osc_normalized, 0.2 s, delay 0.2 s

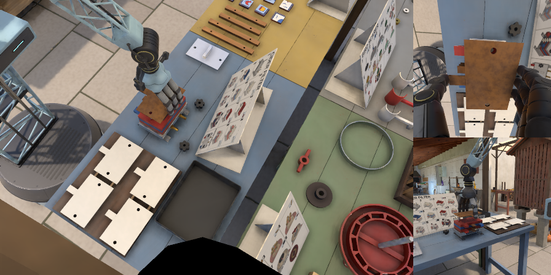R 675 249 156, 2 0 -100, 100 -8 2, 142, tips 0 -84 177, 30 82 179, 0 82 179, -30 81 179. Base. Camera 1105 -264 1222, -16 38 -91, 89 45 3

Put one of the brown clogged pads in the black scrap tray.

[0.183, -0.154, 0.020, -0.003, -0.001, 0.248, -0.67, 0.000, 0.000, 0.000, 0.000, 0.000, 0.000, 0.000, 0.000, 0.000, 0.000, 0.000, 0.000, 0.000, 0.000, 0.000]
